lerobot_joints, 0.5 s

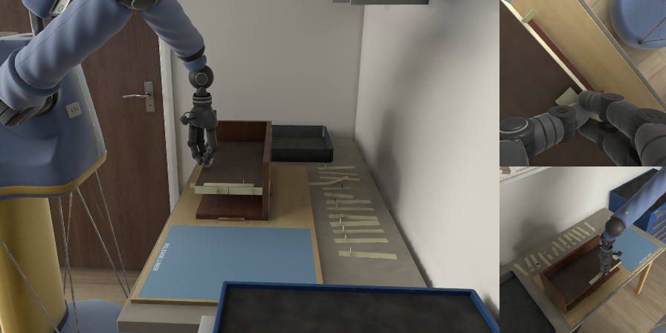R joints 126 25 -117 128 -62 19 55, 571 -48 158, 1 0 -100, -72 70 0, 0, tips 0 -5 175, 15 4 176, -15 5 177. Torso joints 609. Base. Camera 815 -1462 649, -6 94 -34, 100 7 0
{"j1.pos": 126.2, "j2.pos": 24.6, "j3.pos": -116.9, "j4.pos": 128.3, "j5.pos": -61.9, "j6.pos": 18.8, "j7.pos": 54.9, "grip.pos": 0, "thumb_x.pos": 0.0, "thumb_y.pos": -5.1, "thumb_z.pos": 174.8, "index_x.pos": 15.2, "index_y.pos": 4.0, "index_z.pos": 175.7, "middle_x.pos": -15.2, "middle_y.pos": 4.9, "middle_z.pos": 177.2, "t1.pos": 609.5, "forward.pos": 0.0, "left.pos": 0.0, "turn_left.pos": 0.0}

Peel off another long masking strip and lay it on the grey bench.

{"j1.pos": 126.3, "j2.pos": 24.6, "j3.pos": -116.7, "j4.pos": 128.2, "j5.pos": -61.9, "j6.pos": 19.0, "j7.pos": 55.0, "grip.pos": 0, "thumb_x.pos": 0.0, "thumb_y.pos": 13.7, "thumb_z.pos": 164.0, "index_x.pos": 15.2, "index_y.pos": -8.9, "index_z.pos": 169.3, "middle_x.pos": -15.2, "middle_y.pos": -11.6, "middle_z.pos": 168.4, "t1.pos": 609.5, "forward.pos": 0.0, "left.pos": 0.0, "turn_left.pos": 0.0}
